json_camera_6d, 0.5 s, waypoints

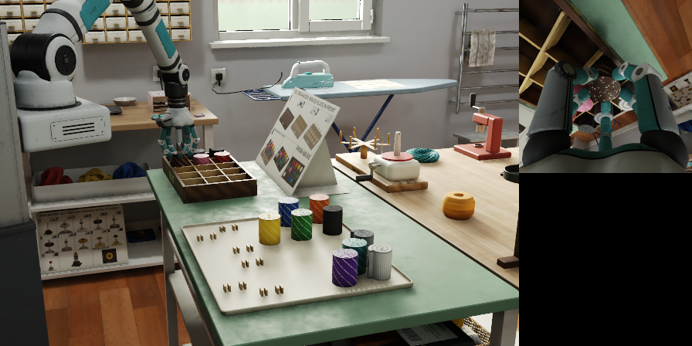R -261 -68 2020, 1 96 28, -16 -28 95, 47, tips 0 -31 146, 28 -9 146, 18 25 146, -19 27 146, -31 -10 147. Base. Camera 1396, -1 -96 -28
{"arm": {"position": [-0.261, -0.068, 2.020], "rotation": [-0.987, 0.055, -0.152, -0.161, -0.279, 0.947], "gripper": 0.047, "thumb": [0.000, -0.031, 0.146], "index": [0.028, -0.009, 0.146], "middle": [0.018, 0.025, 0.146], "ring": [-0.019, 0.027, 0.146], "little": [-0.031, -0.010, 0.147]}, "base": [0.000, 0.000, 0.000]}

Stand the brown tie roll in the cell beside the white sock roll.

{"arm": {"position": [-0.260, -0.057, 2.024], "rotation": [-0.987, 0.055, -0.151, -0.161, -0.280, 0.946], "gripper": 0.033, "thumb": [0.000, -0.021, 0.142], "index": [0.015, -0.005, 0.141], "middle": [0.008, 0.014, 0.140], "ring": [-0.011, 0.012, 0.140], "little": [-0.015, -0.001, 0.140]}, "base": [0.000, 0.000, 0.000]}
